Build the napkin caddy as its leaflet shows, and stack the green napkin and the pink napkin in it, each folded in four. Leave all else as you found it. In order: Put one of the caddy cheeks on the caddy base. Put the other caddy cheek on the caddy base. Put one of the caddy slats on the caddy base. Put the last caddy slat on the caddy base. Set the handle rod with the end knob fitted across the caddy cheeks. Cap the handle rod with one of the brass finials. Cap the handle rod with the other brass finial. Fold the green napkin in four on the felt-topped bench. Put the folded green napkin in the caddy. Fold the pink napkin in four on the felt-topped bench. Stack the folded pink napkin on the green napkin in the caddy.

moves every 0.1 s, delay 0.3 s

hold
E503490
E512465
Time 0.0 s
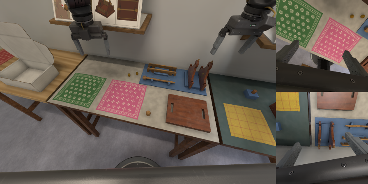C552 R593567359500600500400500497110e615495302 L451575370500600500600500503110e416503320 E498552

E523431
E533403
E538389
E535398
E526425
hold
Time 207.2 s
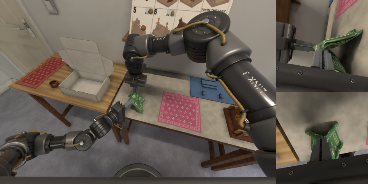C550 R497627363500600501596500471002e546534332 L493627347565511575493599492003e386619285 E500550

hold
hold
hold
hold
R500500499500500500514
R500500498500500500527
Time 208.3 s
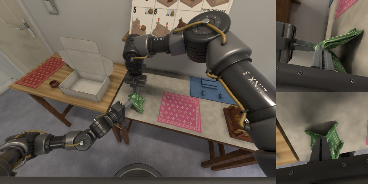C550 R497627362500600501596500471009e546534332 L493627347565510575493599492003e386619285 E500550

R498499493500500500517
R497499491
R497500489500500500506
R496501489
R496501489499500500504
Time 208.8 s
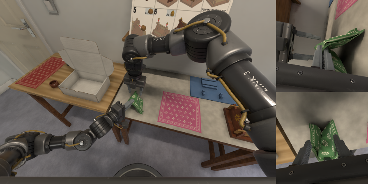C550 R496627360500600501596500471055e546534332 L493627347565510575493599492003e386619285 E500550

R497501490
R497501491
hold
hold
hold
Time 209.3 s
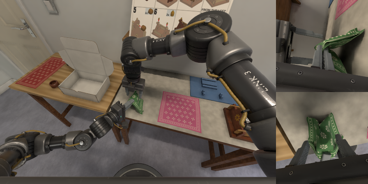C550 R494628355500600500596500471065e547534332 L493627347565510575493599492003e386619285 E500550

R501502499
R501504498
R501506498
R501506499
R501506500
R501505500
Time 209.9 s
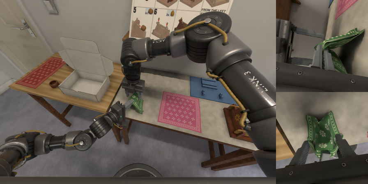C550 R494629354500600500596500471065e547535333 L493627347565510575493599492003e386619285 E500550

R500503500
hold
hold
R500500500500500500490
hold
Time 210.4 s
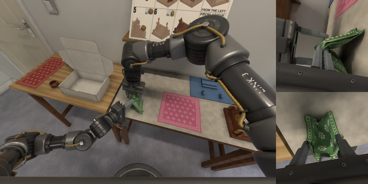C550 R495631353500600500596500470065e547537333 L493627347565510575493599492003e386619285 E500550

hold
hold
R500500500501500500490
hold
hold
hold
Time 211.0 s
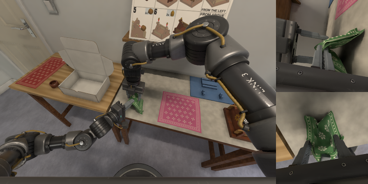C550 R494631354500600500596500470055e547537333 L493627347565510575493599492003e386619285 E500550

R500499500499500500490
hold
R500500500500500500500
hold
R500500499500500500490
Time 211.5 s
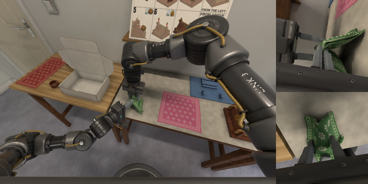C550 R494631354500600500596500470035e547537333 L493627347565510575493599492003e386619285 E500550

hold
hold
hold
R500500500500500500490
R501500500500500500490
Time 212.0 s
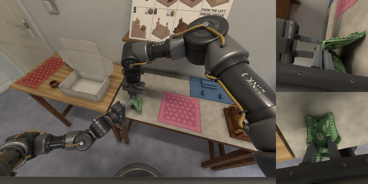C550 R494631353500600500596500470025e547537333 L493627347565510575493599492003e386619285 E500550

R501500500500500500503
hold
hold
R500500500500500500492 L500500500500500500509
hold
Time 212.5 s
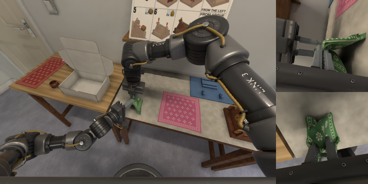C550 R495631354500600500596500470018e547537333 L493627347565510575493599492003e386619285 E500550

R500500500500500500492
hold
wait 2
R500500500500500500497 L500500499500500500504
hold
hold
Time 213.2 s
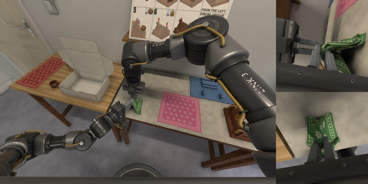C550 R495631354500600500596500470010e547537333 L493627347565511575493599492012e386619285 E500550

hold
R500499500500500500497
hold
L499499499
L496499496
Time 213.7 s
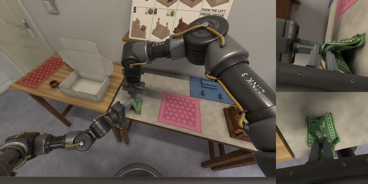C550 R495631354500600500596500470003e547537333 L493627347565511575493599492016e386619285 E500550

L493499492
L491499489
L490499488
L489499487
L490498487
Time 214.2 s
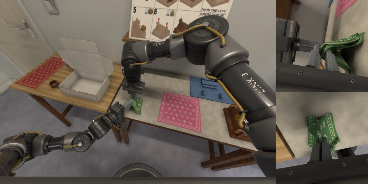C550 R495631354500600500596500470003e547537333 L492627345565511575493599492016e384619283 E500550

L490499488
L491498488
L490498487
L490497487e490496492
L489497488e489494492
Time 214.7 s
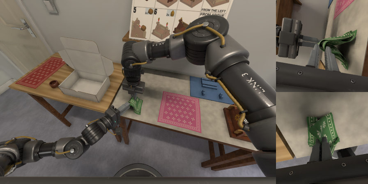C550 R495631354500600500596500470003e547537333 L487626339565511575493599492016e379618278 E500550

L490497489e490494492
L492498491
L494499494
hold
hold
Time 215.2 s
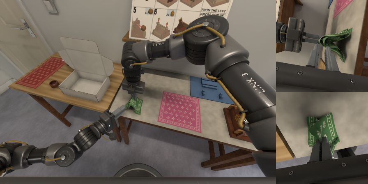C550 R495631354500600500596500470003e547537333 L481625332565511575493599492016e373616273 E500550

hold
R501496500
R501492500
R502488500
R502486500
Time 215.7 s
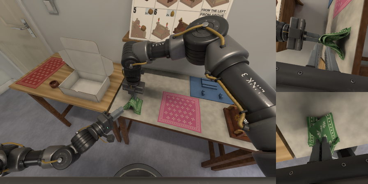C550 R495631354500600500596500470003e547537333 L480625331565511575493599492016e373615272 E500550

R502484500
R502484500
R502485499
R502485499e503486497
R501484499
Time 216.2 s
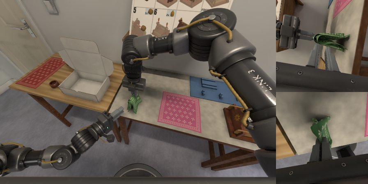C550 R495625354500600500596500470003e548533332 L480625332565510575493599492016e373615272 E500550

R501485499
R501486499
R501490500
R501494500
hold
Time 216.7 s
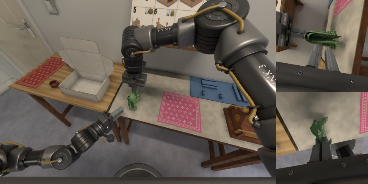C550 R496617353500600500596500470003e549527331 L480625332565510575493599492016e373615272 E500550

hold
hold
hold
hold
hold
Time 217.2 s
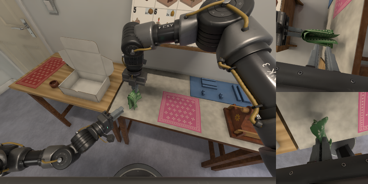C550 R496615353500600500596500470003e550525331 L480625332565510575493599492016e373615272 E500550

hold
R500500500 B500500495
B500500484
B500500467
R502500500 B500500452
R503500500 L503499500 B500500440
B500500431
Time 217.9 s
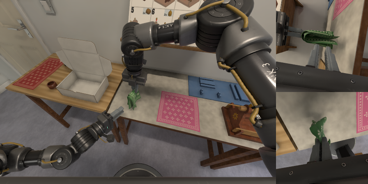C550 R496615353500600500596500470003e550525331 L480625332565510575493599492016e373615272 E500550

B500500426
R501499500 B500500424
B500500426
B500500431
B500500440
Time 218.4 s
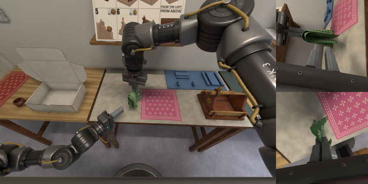C550 R497615353500600500596500470003e547525332 L480624331565510575493599492016e372616268 E500550

R499500500 B500500451
B500500467
R498500499 B500500482
R498500499 L498500500
R498500499 L498500499
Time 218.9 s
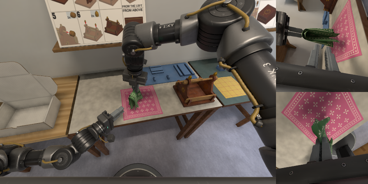C550 R497615354500600500596500470003e549525331 L480624331565511575493599492016e372616270 E500550

hold
L500500500
hold
hold
hold
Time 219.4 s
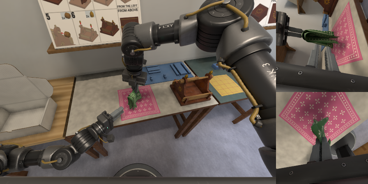C550 R496615353500600500596500470003e550525331 L480624331565510575493599492016e373615272 E500550

hold
hold
hold
hold
hold
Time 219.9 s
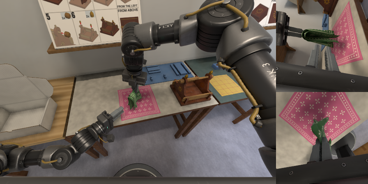C550 R496615353500600500596500470003e550525331 L480625331565510575493599492016e373615272 E500550

hold
hold
hold
hold
hold
hold
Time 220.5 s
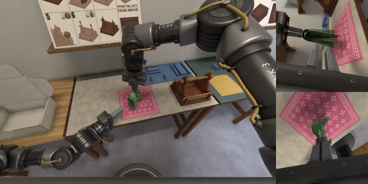C550 R496615353500600500596500470003e550525331 L480625331565511575493599492016e373615272 E500550

R505500500500502500500
R511499499500504500500
R520497498500507500500
R529495496500510500500
R539493494500513500500
R546492493500516500500e546487497
R549493493500517500500e546484494
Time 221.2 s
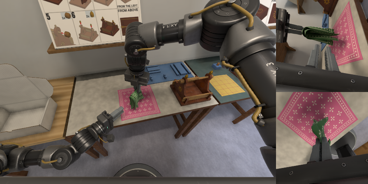C550 R502614353500600500593500464003e557524332 L480625331565510575493599492016e373615272 E500550

R548493493500517500500e545487492
R547494494499516500500e545494492
R549493495499517500500e547496490
R548492495500516500500e548495487
R546491495502515501500
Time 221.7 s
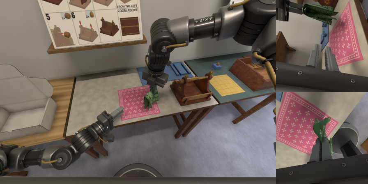C550 R522611350500600501582500443003e575520330 L480625332565510575493599492016e372615272 E500550

R540493496505514502500
R534495498507512503500
R529497499509510504500
R527497500510509505500
R526498501512508506500
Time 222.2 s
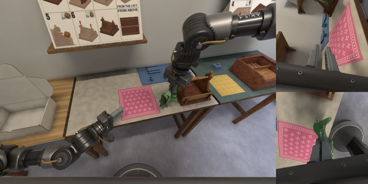C550 R545608348498600504563504423003e599518323 L480625331565511575493599492016e372615272 E500550

R526497501512508506500
R525496501513508506500e535505475
R523495501513509506500
R522496501513508505500
R523496501513508506500
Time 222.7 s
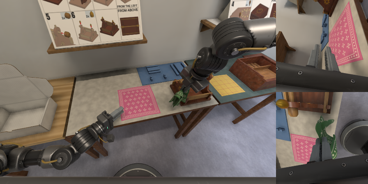C550 R558606348491597522549524416003e619521313 L480624331565511575493599492016e373615272 E500550

R525497502513508506500e533521472
R526498502513508506500
R525498502513507505500
R522498503512506505500
R519498503511505505500
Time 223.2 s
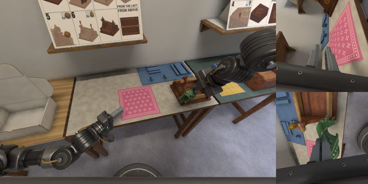C550 R570604348487588545534547418003e635526300 L480624331565510575493599492016e373615272 E500550

R515498503511503504500
R514499504511502504500
R514499504510501503500
R514500504510501503500
R514500504510501503500
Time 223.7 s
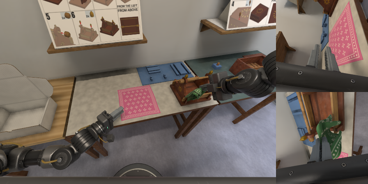C550 R581603350485576563521565427003e648537285 L480624332565511575493599492016e373615272 E500550

R514500504511501504500
R514499504511500504500
R515499504511500503500
R514498504511500503500
R514498504510500503500
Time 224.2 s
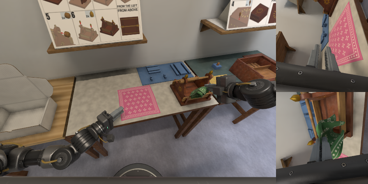C550 R588603352482561577515579441003e656549266 L480624331565511575493599492016e373615272 E500550

R513499504510500503500
R510499503508500503500
R507500502506500502500
R504499502
R501500501
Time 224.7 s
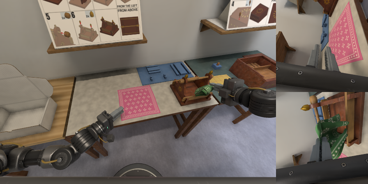C550 R595603354480546586511589455003e659554254 L480624332565511575493599492016e372615272 E500550

R499500500501500501500
R499500500
hold
hold
hold
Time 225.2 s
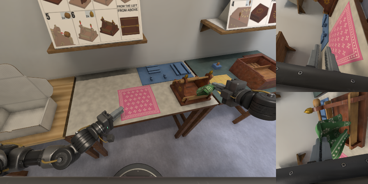C550 R597603355479542588510591459003e659554253 L480624331565511575493599492016e373615272 E500550

hold
R499499500
hold
hold
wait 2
R500500501
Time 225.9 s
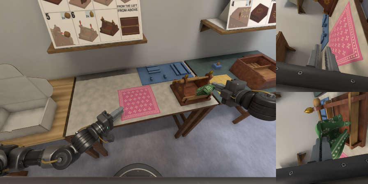C550 R597603355479542588510591459003e659554253 L480624331565511575493599492016e372615272 E500550

R499501504
R498502509
R496504514
R496505517
R495505517
R497506515
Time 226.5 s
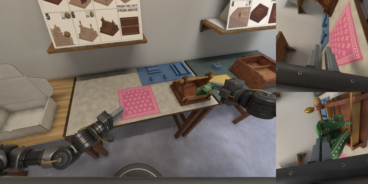C550 R596603358479542588510591459003e658554257 L480624332565511575493599492016e373615272 E500550

R497509513501500500500
R497511511e496501516
R497513509502501500500
R498514509503501500500
R498516508503500501500
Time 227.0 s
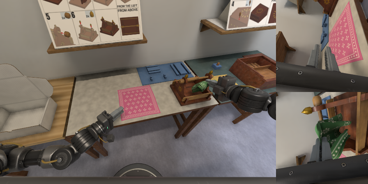C550 R594607365479542588510591459003e657555264 L480624332565511575493599492016e373615272 E500550

R498515509503500501500
R498515510503500501500
R498515510503500500500
R498512509503500500500
R498508507
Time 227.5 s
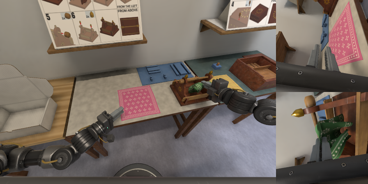C550 R593615370479537590508593464003e654560272 L480625331565511575493599492016e372615272 E500550

R498504504
hold
hold
hold
hold
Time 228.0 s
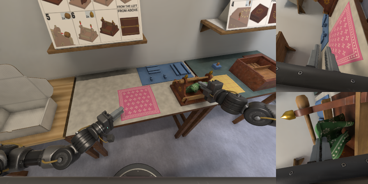C550 R592619373479535591508594466003e652563276 L480625331565511575493599492016e373615272 E500550

hold
R501500500
hold
hold
hold
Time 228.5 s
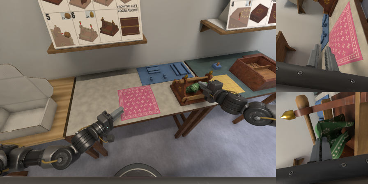C550 R592619373479535591508594466003e652563276 L480625331565511575493599492016e373615272 E500550

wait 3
R500502502502500501500
R499505505503500501500
R499508508503500501500
R498508510504500501500
R498507510504500501500
R498506509504500501500
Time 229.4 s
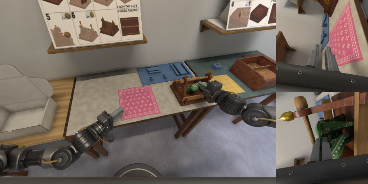C550 R592621375478532592507595469003e651565278 L480625332565511575493599492016e373615272 E500550

R498504509503500500500
R497504509503500500500
R497504509
R497504507502500501500
R498502505
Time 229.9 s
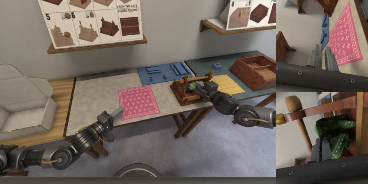C550 R591623379478527594506596474003e649569281 L480625332565511575493599492016e373615272 E500550

hold
hold
hold
R502499496499500500500
R502498492498500499500
R503498489497500499500
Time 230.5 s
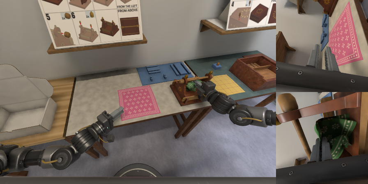C550 R590625382478524594506597476003e647571284 L480625331565511575493599492016e373615272 E500550

R502498487496500499500
R503499488495500499500e506489493
R502499490495500499500
R502501492494500499500
R502501492494500499500
